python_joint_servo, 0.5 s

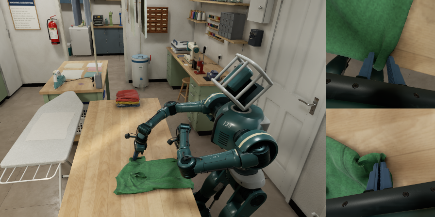R joints 71 36 -79 89 60 -78 53, 564 -171 897, 31 0 -95, 1 -100 0, 2. L joints 71 -9 -91 97 67 -100 106, 297 -116 898, 10 7 -99, 2 -100 -7, 28. Torso joints 414. Base. Camera 604 912 1790, -17 -87 -46, -98 18 2
right.servo_j([1.232, 0.628, -1.383, 1.550, 1.050, -1.353, 0.918])
right.gripper.move(0.002)
left.servo_j([1.239, -0.152, -1.591, 1.693, 1.170, -1.738, 1.842])
left.gripper.move(0.028)
torso.move(0.414)
base.move(0.000, 0.000, 0.000)

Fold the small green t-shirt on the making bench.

right.servo_j([1.227, 0.625, -1.386, 1.544, 1.049, -1.348, 0.916])
left.servo_j([1.233, -0.150, -1.598, 1.689, 1.163, -1.730, 1.838])
